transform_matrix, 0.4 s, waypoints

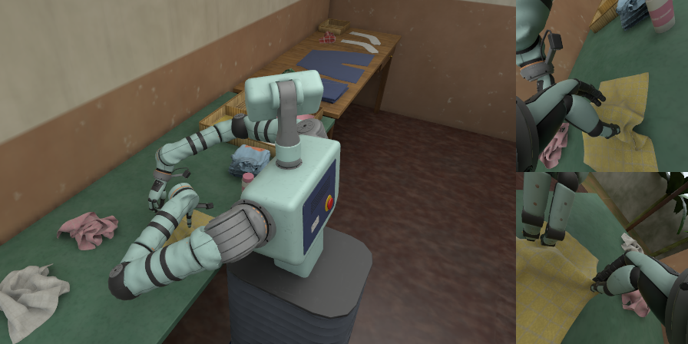R 517 23 89, 0 0 -100, -1 100 0, 0, tips 14 33 106, 18 43 106, 4 43 106. L 390 21 106, 0 0 -100, -74 67 0, 49, tips 13 -9 105, 18 -70 105, 4 -70 105. Base. Camera -266 730 1016, 38 -70 -60, -87 -49 2
right matrix: -1.000 -0.008 0.002 0.517 -0.008 1.000 -0.001 0.023 -0.002 -0.001 -1.000 0.089; gripper: 0.000; thumb: 0.014 0.033 0.106; index: 0.018 0.043 0.106; middle: 0.004 0.043 0.106
left matrix: -0.675 -0.738 -0.001 0.390 -0.738 0.675 0.004 0.021 -0.002 0.003 -1.000 0.106; gripper: 0.049; thumb: 0.013 -0.009 0.105; index: 0.018 -0.070 0.105; middle: 0.004 -0.070 0.105
base: 0.000 0.000 0.000

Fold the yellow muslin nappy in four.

right matrix: -1.000 -0.008 0.001 0.517 -0.008 1.000 -0.001 0.023 -0.001 -0.001 -1.000 0.089; thumb: 0.016 0.065 0.089; index: 0.015 0.022 0.095; middle: 0.004 0.031 0.099
left matrix: -0.835 -0.550 -0.005 0.391 -0.550 0.835 -0.003 0.022 0.005 0.000 -1.000 0.107; thumb: 0.013 -0.008 0.104
